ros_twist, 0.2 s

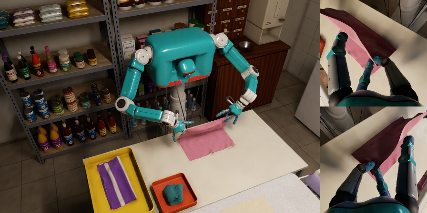R 414 -148 127, -11 55 -83, 98 19 0, 0, tips 0 -6 125, 82 0 119, 0 7 128, -76 0 122. L 415 153 125, -12 -55 -83, -98 22 0, 0, tips 0 5 125, 75 0 122, 0 -6 128, -75 0 122. Base. Camera 1444 -677 1307, -72 26 -64, 36 93 -2

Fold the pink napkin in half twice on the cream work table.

right_twist: {linear: {x: 0.030, y: 0.001, z: -0.005}, angular: {x: -0.06, y: 0.13, z: 0.09}}
right_gripper: {position: 0.000}
right_thumb: {thumb_x: 0.000, thumb_y: 0.000, thumb_z: 0.000}
right_index: {index_x: 0.000, index_y: 0.000, index_z: 0.000}
right_middle: {middle_x: 0.000, middle_y: 0.000, middle_z: 0.000}
right_ring: {ring_x: 0.000, ring_y: 0.000, ring_z: 0.000}
left_twist: {linear: {x: 0.028, y: 0.004, z: -0.008}, angular: {x: 0.08, y: 0.14, z: -0.09}}
left_gripper: {position: 0.000}
left_thumb: {thumb_x: 0.000, thumb_y: 0.000, thumb_z: 0.000}
left_index: {index_x: 0.000, index_y: 0.000, index_z: 0.000}
left_middle: {middle_x: 0.000, middle_y: 0.000, middle_z: 0.000}
left_ring: {ring_x: 0.000, ring_y: 0.000, ring_z: 0.000}
cmd_vel: {linear: {x: 0.000, y: 0.000}, angular: {z: 0.00}}
